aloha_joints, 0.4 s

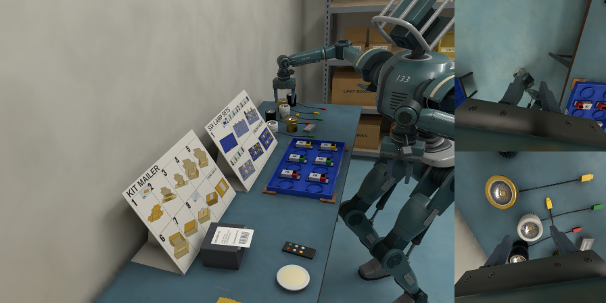R joints 73 101 -79 91 -87 84 -63, 306 -606 900, 0 0 -100, -81 59 0, 78. L joints 75 85 -62 132 -82 101 92, 310 335 973, 0 0 -100, 70 -71 0, 39. Torso joints 348. Base. Camera 968 1135 1605, -16 -87 -47, -97 23 -10
[1.318, 1.487, -1.083, 2.298, -1.430, 1.761, 1.600, 0.35, 1.267, 1.758, -1.374, 1.591, -1.518, 1.466, -1.106, 0.71, 0.348, 0.000, 0.000, 0.000]

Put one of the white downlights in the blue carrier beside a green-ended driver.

[1.318, 1.486, -1.083, 2.298, -1.430, 1.762, 1.600, 0.35, 1.257, 1.752, -1.385, 1.585, -1.517, 1.447, -1.106, 0.71, 0.348, 0.000, 0.000, 0.000]
